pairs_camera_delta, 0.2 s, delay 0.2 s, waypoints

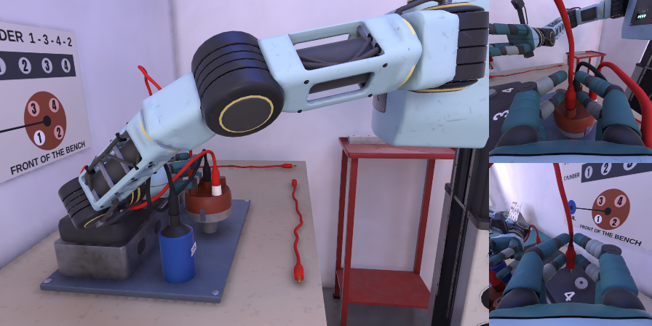R -206 -87 815, -76 20 -62, -65 -20 74, 3, tips 18 -8 132, 19 11 132, -19 14 131, -19 -13 131. L -113 7 691, 58 -24 78, 81 14 -56, 10, tips 18 14 130, 19 -12 130, -19 -16 131, -19 16 131. Base. Camera 366, -2 -96 -28

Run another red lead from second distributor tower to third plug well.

R: position x=-18 y=+24 z=-24 rotation rx=-0.1 ry=+0.2 rz=+0.1 grip=-3 thumb thumb_x=+0 thumb_y=+15 thumb_z=-7 index index_x=+0 index_y=-20 index_z=-9 middle middle_x=+0 middle_y=-16 middle_z=-7 ring ring_x=+0 ring_y=+16 ring_z=-7 | L: position x=-4 y=+2 z=-4 rotation rx=-0.1 ry=+0.2 rz=+0.2 grip=+21 thumb thumb_x=+0 thumb_y=+11 thumb_z=+0 index index_x=+0 index_y=-11 index_z=+0 middle middle_x=+0 middle_y=-7 middle_z=+0 ring ring_x=+0 ring_y=+6 ring_z=+0 | base forward=+0 left=+1 turn_left=+0.0
